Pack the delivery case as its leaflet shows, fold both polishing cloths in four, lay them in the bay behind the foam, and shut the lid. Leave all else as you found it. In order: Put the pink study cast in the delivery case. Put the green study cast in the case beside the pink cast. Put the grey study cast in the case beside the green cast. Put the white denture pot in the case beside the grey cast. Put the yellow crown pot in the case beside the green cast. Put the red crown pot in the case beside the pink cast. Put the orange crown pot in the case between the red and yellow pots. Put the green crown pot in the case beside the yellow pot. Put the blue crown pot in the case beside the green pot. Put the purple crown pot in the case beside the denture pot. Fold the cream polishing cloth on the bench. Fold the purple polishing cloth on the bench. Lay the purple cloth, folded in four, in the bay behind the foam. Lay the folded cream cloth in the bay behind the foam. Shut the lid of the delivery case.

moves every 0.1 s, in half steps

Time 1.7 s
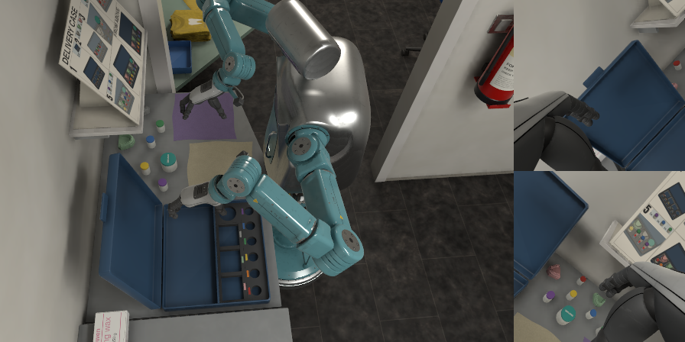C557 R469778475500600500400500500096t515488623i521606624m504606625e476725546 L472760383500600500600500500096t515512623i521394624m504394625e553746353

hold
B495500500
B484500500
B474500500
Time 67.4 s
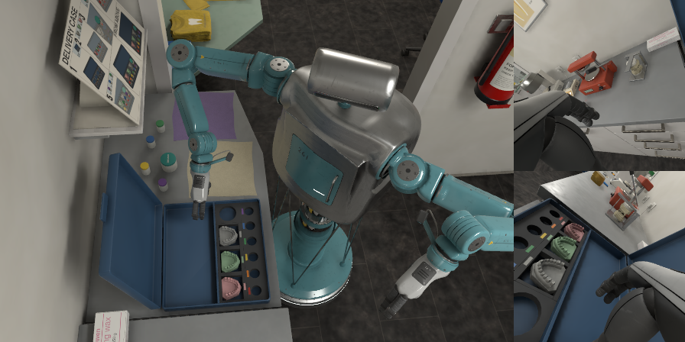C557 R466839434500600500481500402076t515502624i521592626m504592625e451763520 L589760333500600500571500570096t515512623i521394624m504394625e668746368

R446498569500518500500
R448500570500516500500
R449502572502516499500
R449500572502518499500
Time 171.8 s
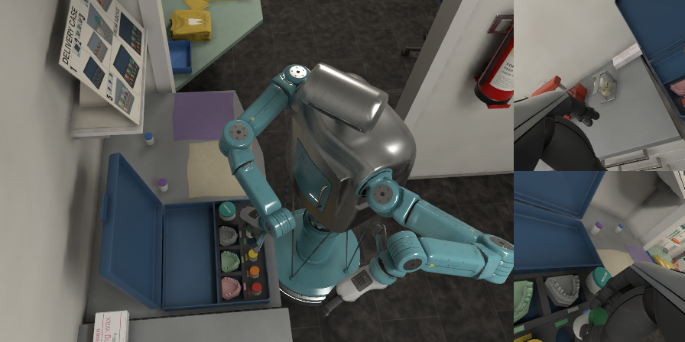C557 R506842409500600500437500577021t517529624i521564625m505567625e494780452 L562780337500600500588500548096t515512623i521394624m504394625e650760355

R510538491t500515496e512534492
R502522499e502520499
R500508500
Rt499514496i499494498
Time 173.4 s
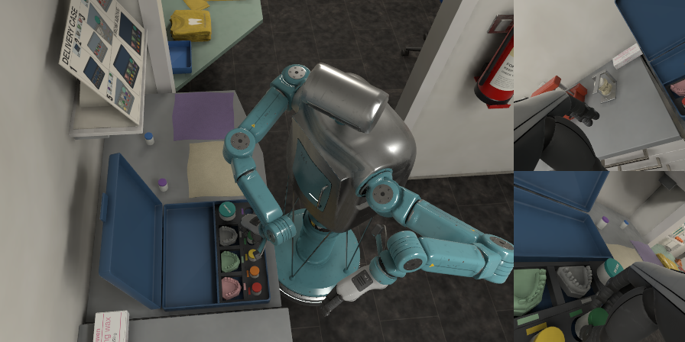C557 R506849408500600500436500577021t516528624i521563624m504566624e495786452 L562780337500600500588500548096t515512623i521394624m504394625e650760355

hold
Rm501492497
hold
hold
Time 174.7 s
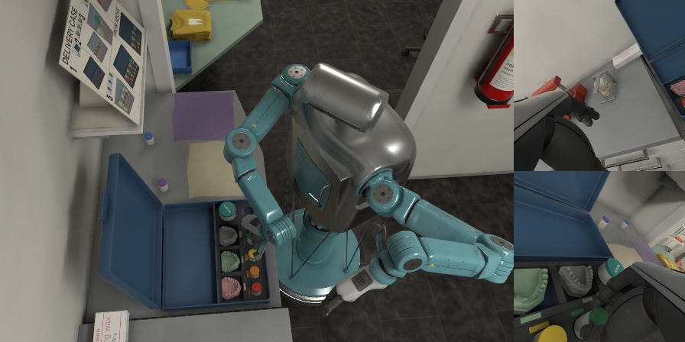C557 R507849408499600500436500577021t516529624i521564625m505567625e496785451 L562780337500600500588500548096t515512623i521394624m504394625e650760355

R500508500e499516502
R500508500
R500508500t499515496m500491497
R500508500
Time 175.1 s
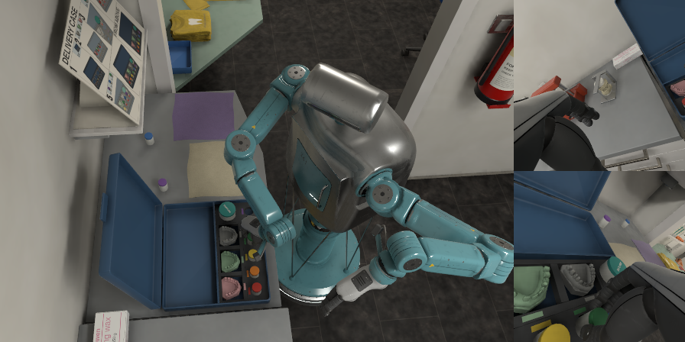C557 R507851408500600500436500577021t516529624i521564625m504567625e496788452 L562780337500600500588500548096t515512623i521394624m504394625e650760355

R500508500
R500508500
R500508500
R500508500t500513496
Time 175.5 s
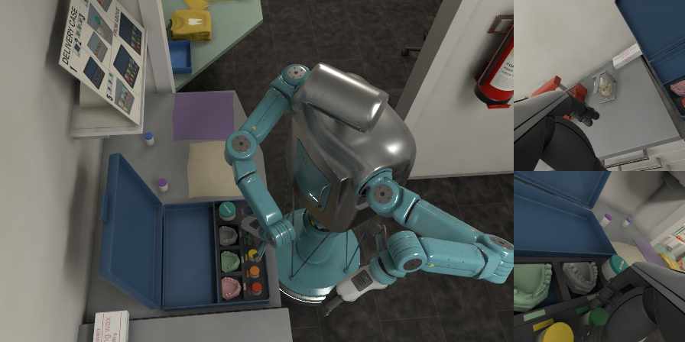C557 R506852408500600500436500577021t515529624i521564625m504567625e496789451 L562780337500600500588500548096t515512623i521394624m504394625e650760355

hold
hold
R500500500
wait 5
Rt500508498i500498499m501495498
R500498500t500501500i500499500m500499500
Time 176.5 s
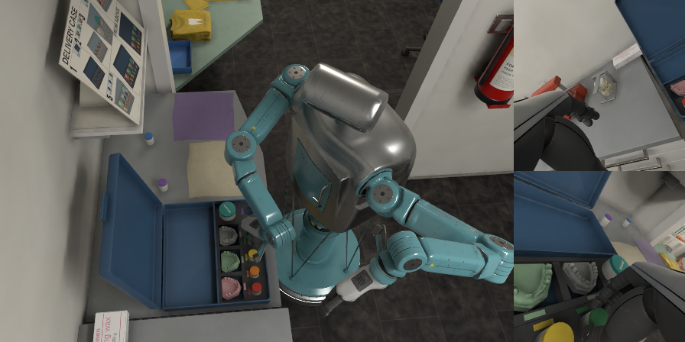C557 R506853408500600500436500577022t515528624i521564625m504567625e497789451 L562780337500600500588500548096t515512623i521394624m504394625e650760355

Rt500499500i500501500m500501500
Rt500499500i500502500m500501500
Rt500498500i500502500m500502500
Rt500498500i500503500m500503500
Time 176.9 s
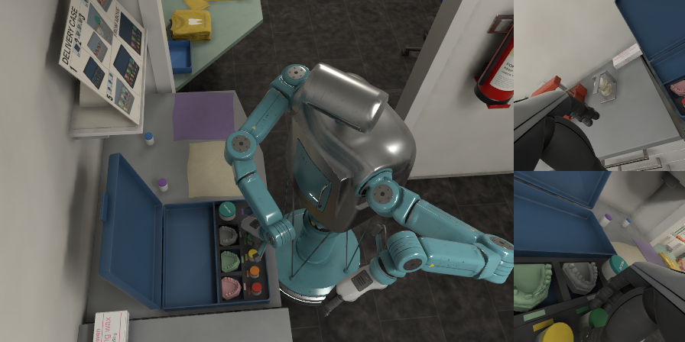C557 R506852408500600500436500577026t515526624i521566625m504569625e496789451 L562780337500600500588500548096t515512623i521394624m504394625e650760355

Rt500494500i500506500m500506500
Ri500506501m500504500
Rm500502500
Ri500503500
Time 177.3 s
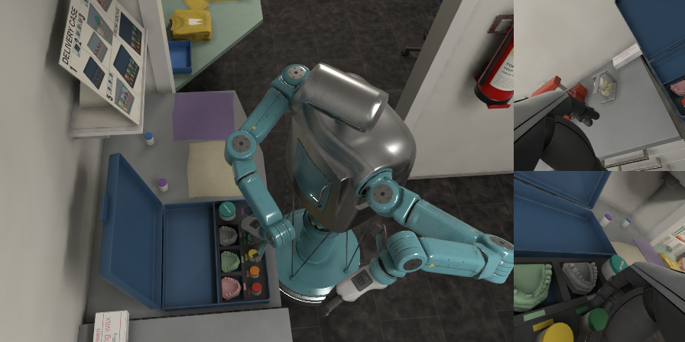C557 R506852408500600500436500577037t515521624i521572626m504574625e496789452 L562780337500600500588500548096t515512623i521394624m504394625e650760355

R502500501
hold
hold
hold
R500488500
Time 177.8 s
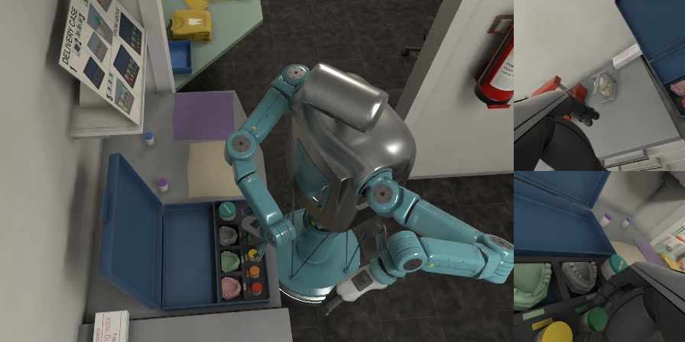C557 R507852408500600500436500577038t515520624i521573625m504574625e496789452 L562780337500600500588500548096t515512623i521394624m504394625e650760355

R499474502
R497458505500498500500e490466503
R492450509500496500500e487454506
R484452517502490499500e476454518
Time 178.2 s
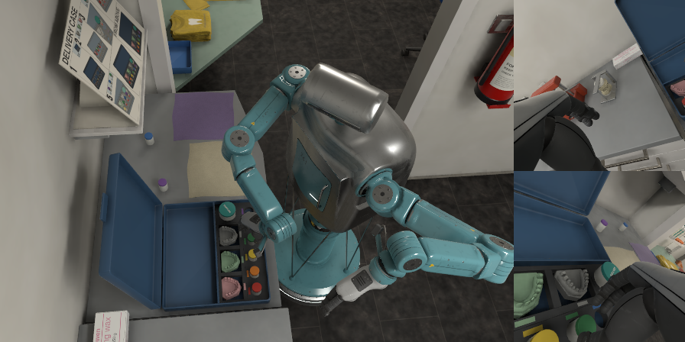C557 R506844409499600499435500576038t515520624i521573625m504574625e494782452 L562780337500600500588500548096t515512623i521394624m504394625e650760355

R477462528501486498500e466464527
R478474525500488500500
R483484520500492500500
hold
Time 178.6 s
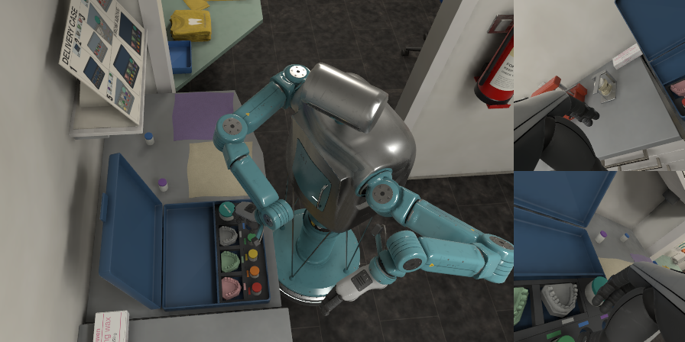C557 R502838414500600499429500570038t515520624i521573625m504574625e488777458 L562779337500600500588500548096t515512623i521394624m504394625e650760355

R497498503502498499500
hold
hold
R486498517500498500500t500497500i500503500m500503500
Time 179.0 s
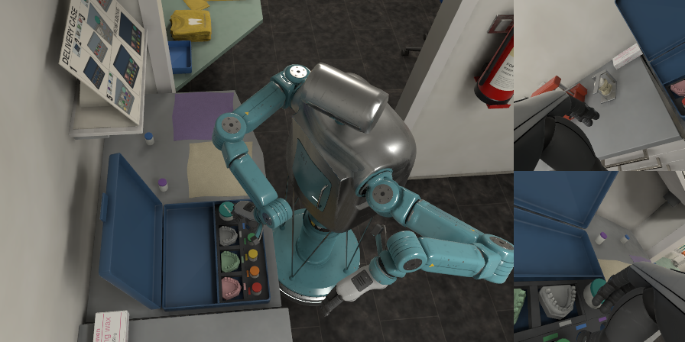C557 R502838414500600500428500570038t515520624i521573625m504574625e488776458 L562780337500600500588500548096t515512623i521394624m504394625e650760355

R471494536t500494500i500506500m500506500
R456490555500496500500
R447490566500494500500e451468565
R441492572500492500500e455446572
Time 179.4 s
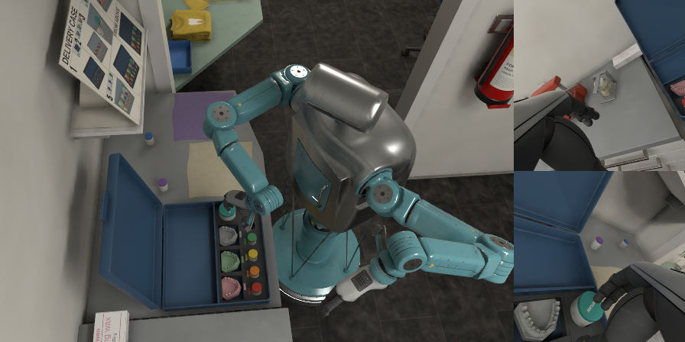C557 R493836425500600500426500567049t515515624i521579625m504579625e479773468 L562780337500600500588500548096t515512623i521394624m504394625e650760355

R439492575500492500500e466424575
R437492576502492499500e473434575
R439494573502492499500e474454579
R439496573502490499500e480460579
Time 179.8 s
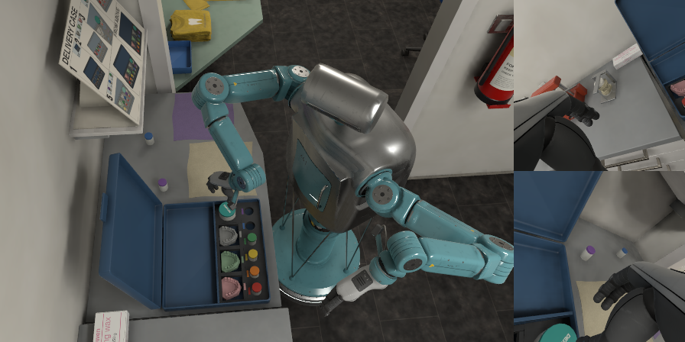C557 R480835441500600500422500563049t515515624i521579625m504579625e473760485 L562780337500600500588500548096t515512623i521394624m504394625e650760355

R437498574502490499500e483466582
R439500575501490502500e484478586
R439502575501490504500e485494588
R440504577504490505500e485508595
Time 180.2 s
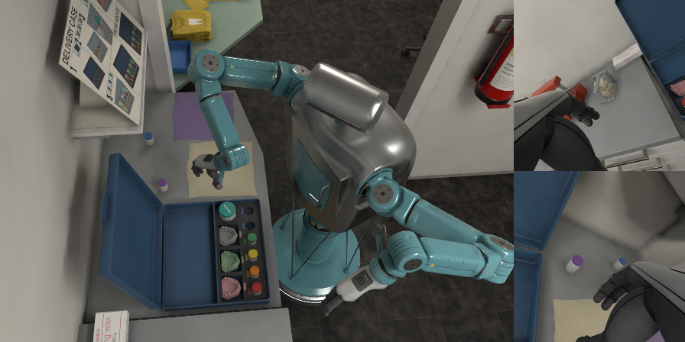C557 R467835457499600500417499556049t515515624i521579625m504579625e470755503 L562780337500600500588500548096t515512623i521394624m504394625e650760355

R442506576504488505500
R442504576504488507500
R443504574504488507500
R442508572504486507500e508522588
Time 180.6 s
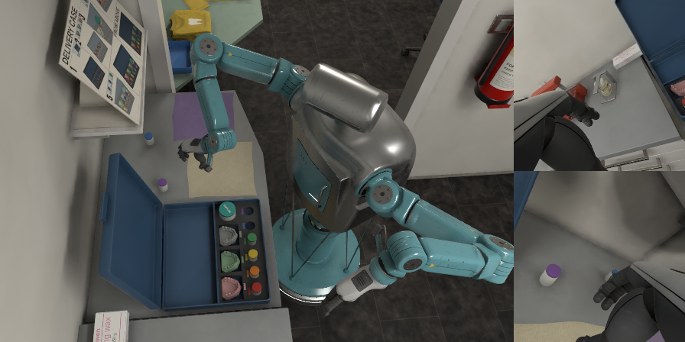C557 R455836473495600503413495549050t515515624i521579625m504579625e469757523 L562780337500600500588500548096t515512623i521394624m504394625e650760355

R440512571504486507500e509544600
R440512571504488507500e515554598
R438512571503488510500e522552594
R435512568502488508500e533546588
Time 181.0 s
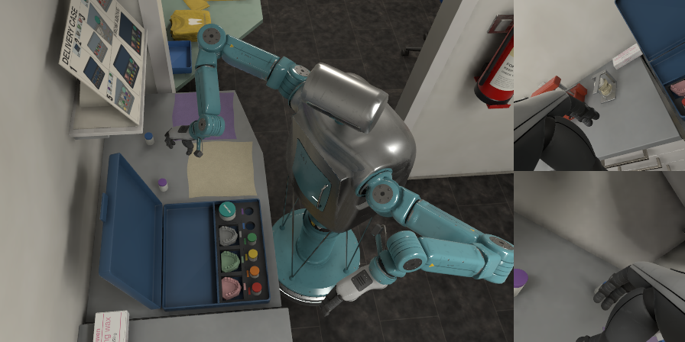C557 R442838488490599505409489540050t515515624i521579625m504579625e473767544 L562780337500600500588500548096t515512623i521394624m504394625e650760355

R432514565502488506500e533544576 Le500498500
R426516560502488506500e531538560
R423520557502488506500 Le500500500
R421522551501490504500
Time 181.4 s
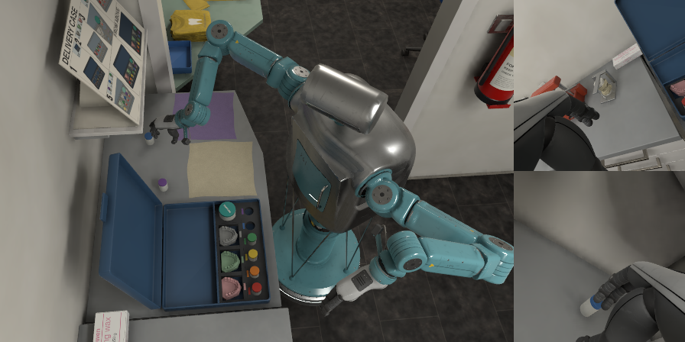C557 R426842501486599505406485531050t515515624i521579625m504579625e479774557 L562780337500600500588500548096t515512623i521394624m504394625e650761355

R426522546499490504500
R440522537499492504500
R457516524e504520505
R478510511501498502500e501514502
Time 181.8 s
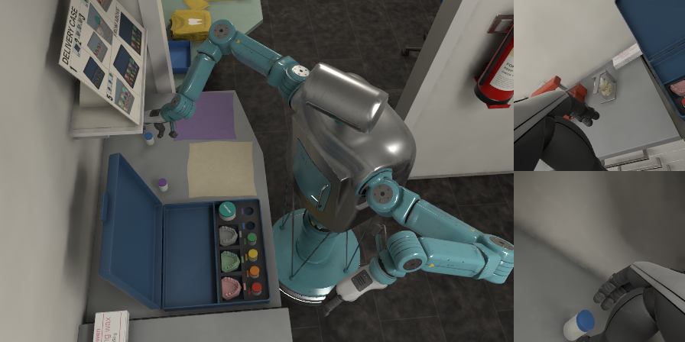C557 R413846509484599505405483526050t515515624i521579625m504579625e481777559 L562780337500600500588500548096t515512623i521394624m504394625e650760355

hold
hold
R499498498
R498500501
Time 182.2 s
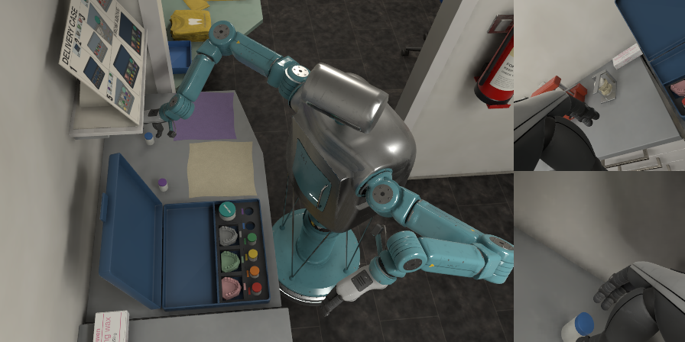C557 R413847510483598505405483526050t515515624i521579625m504579625e481777559 L562780337500600500588500548096t515512623i521394624m504394625e650760355

R496504501499500496500
R492510502498500492500
R490516503497500489500
R490522503496500487500
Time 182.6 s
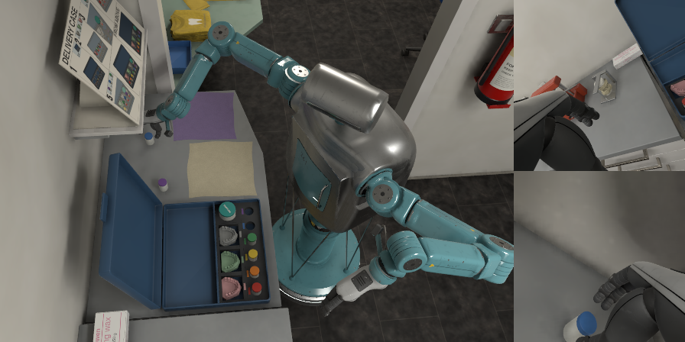C557 R411849510490599503404489526050t515515624i521579625m504579625e480777559 L562780337500600500588500548096t515512623i521394624m504394625e650760355

R492524502495500485500
R496524501495500485500
R498520501497500489500
R500514500498500492500
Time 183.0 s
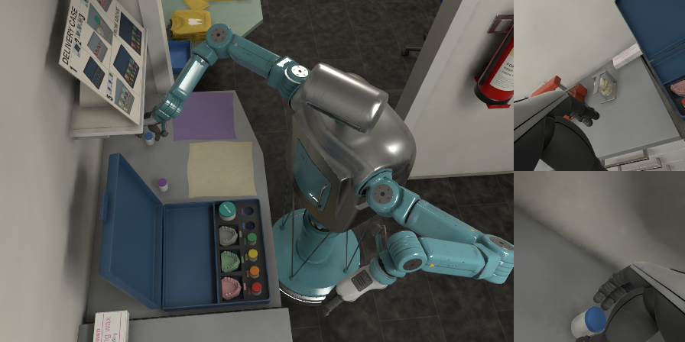C557 R411854511499600500403499526050t515515624i521579625m504579625e479778557 L562780337500600500588500548096t515512623i521394624m504394625e650760355

hold
R500502500
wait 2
Rt500507500i500495500m500494500
Rt500513500i500489500m500489500
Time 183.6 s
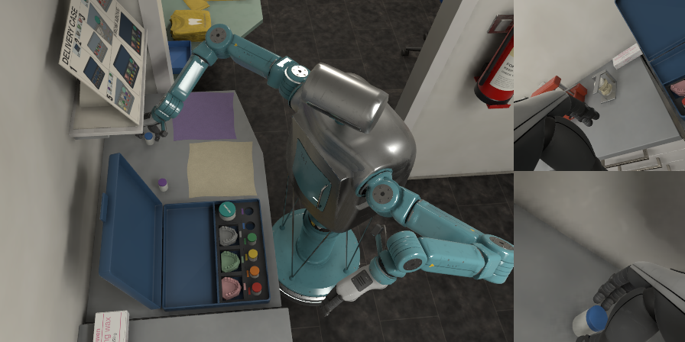C557 R411854511500600500403500526043t515518624i521577625m504576625e479778556 L562780337500600500588500548096t515512623i521394624m504394625e650760355

Rt500513500i500488500m500488500
Rt500506500i500490500m500493500
Rt501504499i500498500m500498500
Rt501510498i500496499m500498499
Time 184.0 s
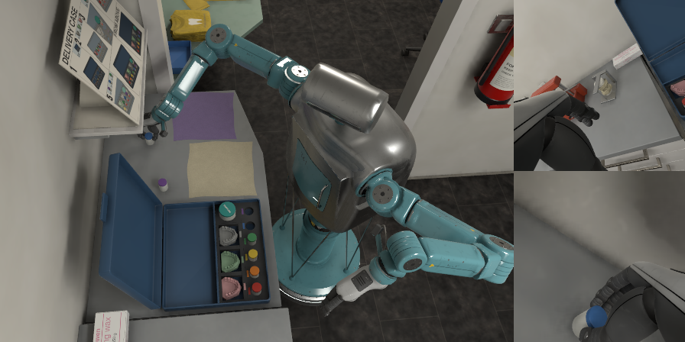C557 R411854511500600500403500526026t515527624i521568625m504568625e479778556 L562780337500600500588500548096t515512623i521394624m504394625e650760355

Rt502517495i500492497m500496498
Ri500490497m500495498
Rt501516495i500488497m500493498
hold
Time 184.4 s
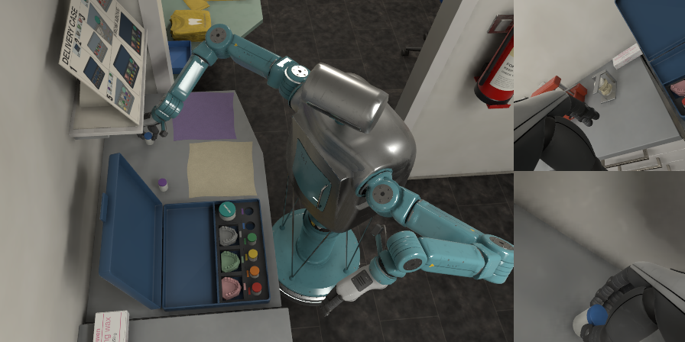C557 R411854511500600500403500526022t516530624i522567625m504567625e479778556 L562780337500600500588500548096t515512623i521394624m504394625e650760355

Rm501493498
Ri499489497
hold
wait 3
R504482501
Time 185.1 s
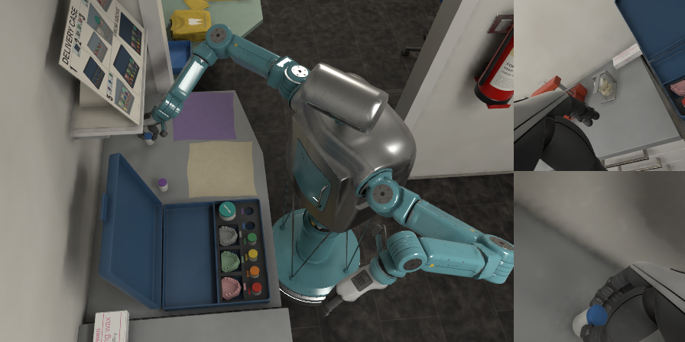C557 R411854511500600500403500526022t516529624i522567625m504567625e479778556 L562780337500600500588500548096t515512623i521394624m504394625e650760355

R512464498
R530456489
R547458477500496500500
R557466466500494500500
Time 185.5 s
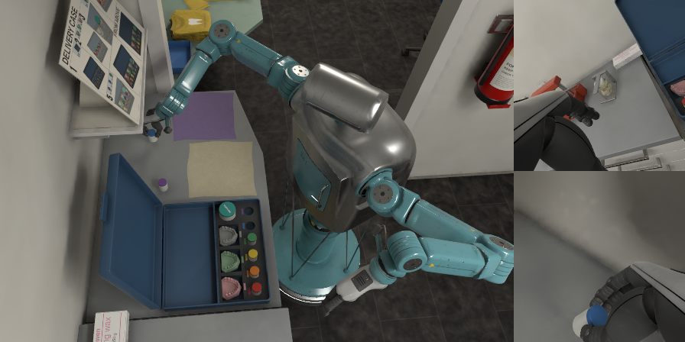C557 R415847509500600500403500526022t516529624i522567625m504567625e482776560 L562780337500600500588500548096t515512623i521394624m504394625e650760355

R561478460500492500500
R562484456499490498500
R563486454499490498500
R563488452500492500500e489486485
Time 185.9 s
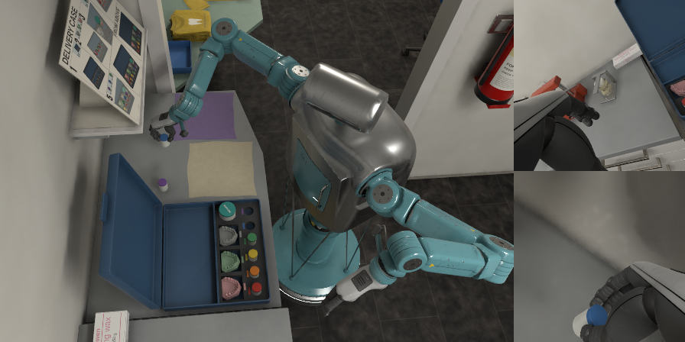C557 R430842499500600500402500519022t516529624i522567625m504567625e482776561 L562780337500600500588500548096t515512623i521394624m504394625e650760355

R562488450500492500500
R560488448499490498500
R560488448501490498500
R557488447501490498500
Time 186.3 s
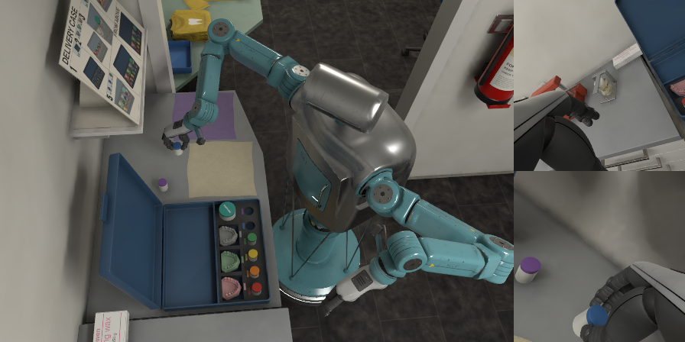C557 R443839488500600500401500512022t516529624i522567625m504567625e479773556 L562780337500600500588500548096t515512623i521394624m504394625e650760355

R556490445500492500500
R555490446500492500500
R555490446499490498500
R556490443499490498500e475480439
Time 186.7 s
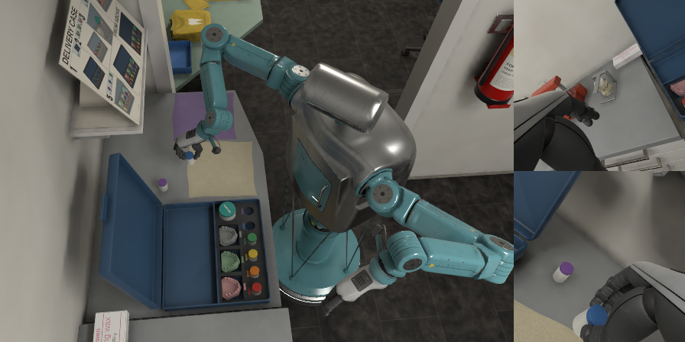C557 R454837477500600500400500505022t516529624i522567625m504567625e473771546 L562780337500600500588500548096t515512623i521394624m504394625e650760355

R556492443500492500500
R554492444500492500500
R553494442500490500500
R553494442499492498500
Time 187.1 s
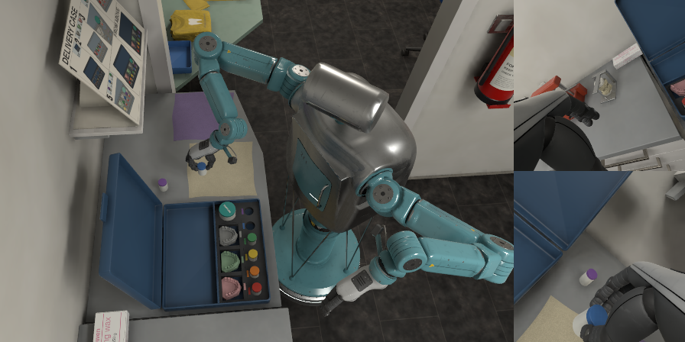C557 R466835464499600500400499499022t516529624i522567625m504567625e468767531 L562780337500600500588500548096t515512623i521394624m504394625e650760355

R556496443499492498500
R556498443500492500500
R556498443500492500500e497488413
R553500442499492498500
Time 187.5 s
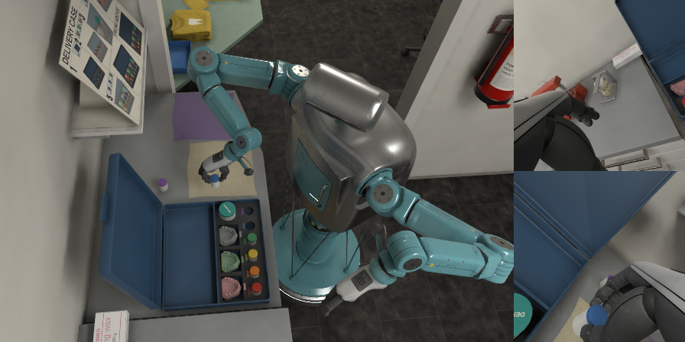C557 R478835452500600500400500493022t516529624i522567625m504567625e466766513 L562780337500600500588500548096t515512623i521394624m504394625e650760355

R553500442499492498500
R555502441500494500500
R555504439500494500500
R553506442500494500500
